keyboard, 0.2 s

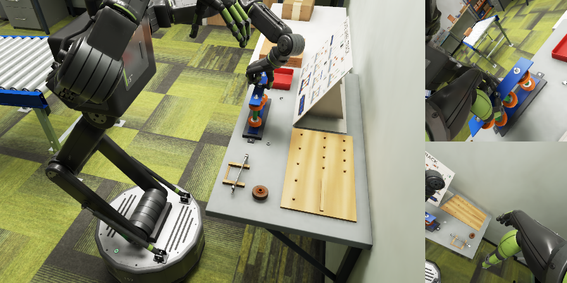R 3 318 707, 0 100 0, 96 0 -27, 96, tips 15 -12 123, 21 106 124, 4 106 125, -13 107 122, -28 104 102. L 144 658 1020, -1 100 0, 81 0 -58, 10, tips 18 -29 106, 18 -63 107, 6 -44 63, -10 -43 56, -22 -41 51. Base. Camera 1599, -2 67 75, 100 3 0

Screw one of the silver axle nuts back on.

L> thumb -1 -2 -1 middle 0 1 4 ring 0 1 2 little 0 0 3
